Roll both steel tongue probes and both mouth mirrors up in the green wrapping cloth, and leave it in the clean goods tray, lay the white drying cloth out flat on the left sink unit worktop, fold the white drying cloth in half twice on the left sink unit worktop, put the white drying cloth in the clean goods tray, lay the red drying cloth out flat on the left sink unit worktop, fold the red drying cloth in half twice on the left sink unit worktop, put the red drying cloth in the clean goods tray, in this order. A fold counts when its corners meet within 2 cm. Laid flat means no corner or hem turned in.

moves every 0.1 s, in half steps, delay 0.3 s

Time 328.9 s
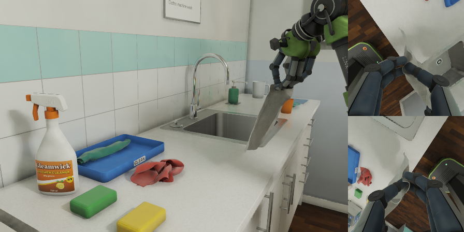C514 R603522485472596506596528504000t500497645i512504647m488505647e676548466 L578522446482596523465472589000t500506641i512494644m488494643e624548386

hold
hold
hold
hold
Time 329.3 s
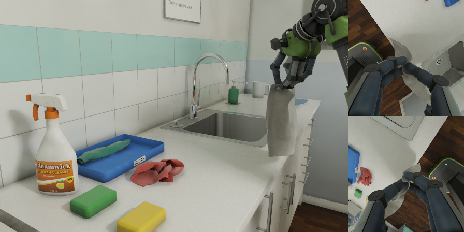C514 R602523486472596506596528504000t500497645i512504647m488505647e676548466 L577523447483596523465472590000t500506641i512494644m488494643e624548386

hold
hold
hold
hold
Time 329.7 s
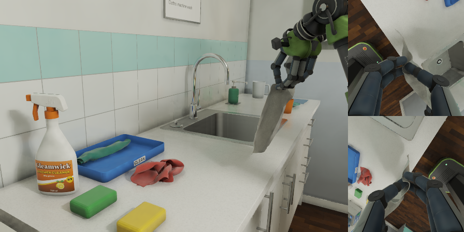C514 R603522485472596506596528504000t500497645i512504647m488505647e676548466 L577522447482596523465472590000t500506641i512494644m488494643e624548386

hold
hold
hold
hold
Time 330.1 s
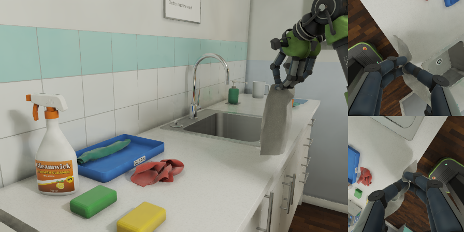C514 R602522485472596506596528504000t500497645i512504647m488505647e676548466 L577522447482596523465472590000t500506641i512494644m488494643e624548386

hold
hold
hold
hold
